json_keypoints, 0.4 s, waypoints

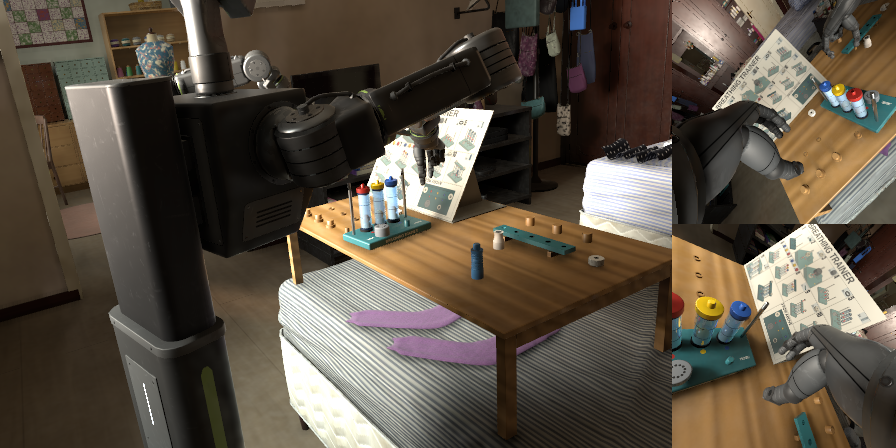R 576 7 371, 0 1 -100, 88 48 0, 50, tips 13 8 105, 20 71 105, 5 71 105, -9 34 56, -18 33 49. L 479 305 482, 1 0 -100, -91 42 -1, 44, tips 12 -11 105, 20 -67 105, 5 -67 105, -8 -34 55, -18 -33 50. Base. Camera -429 -802 698, 63 71 -31, 72 -68 -10
{"right": {"points": [576.2, 5.9, 491.3, 545.8, -10.0, 371.2, 607.1, 23.1, 371.5], "thumb": [12.9, 8.4, 104.8], "index": [20.3, 70.6, 105.4], "middle": [4.9, 70.8, 104.9], "ring": [-8.6, 33.9, 55.6], "little": [-18.4, 33.5, 49.2]}, "left": {"points": [478.2, 305.6, 601.7, 450.1, 318.5, 481.5, 507.9, 292.0, 482.0], "thumb": [12.5, -10.8, 104.6], "index": [20.4, -66.9, 105.4], "middle": [5.0, -67.2, 105.4], "ring": [-8.0, -33.7, 55.1], "little": [-17.8, -32.5, 49.9]}, "base": [0.0, 0.0, 0.000]}

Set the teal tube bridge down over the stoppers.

{"right": {"points": [624.7, -152.9, 434.5, 589.8, -151.0, 314.6, 659.4, -155.3, 314.5], "thumb": [13.0, 8.1, 104.8], "index": [20.3, 70.8, 105.4], "middle": [4.9, 71.0, 105.0], "ring": [-8.6, 33.9, 55.1], "little": [-18.2, 33.6, 49.1]}, "left": {"points": [478.2, 305.4, 601.8, 450.1, 318.4, 481.6, 507.9, 291.9, 482.0], "thumb": [12.5, -10.9, 104.6], "index": [20.4, -66.2, 105.4], "middle": [5.0, -67.3, 105.4], "little": [-17.5, -32.5, 49.6]}}
